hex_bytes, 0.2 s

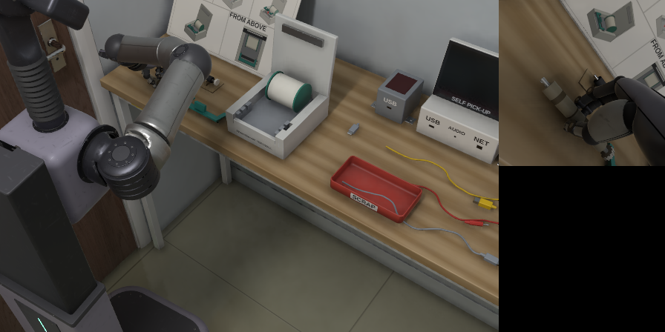R -307 1071 1312, 3 100 -2, 66 0 75, 9, tips 13 28 104, 20 50 105, 4 50 105, -8 36 47. Base. Camera 1095, -3 74 68, 100 5 0

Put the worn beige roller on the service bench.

8077FB84F7FF7F2805FFF800800800800800800800800800800800800800800800
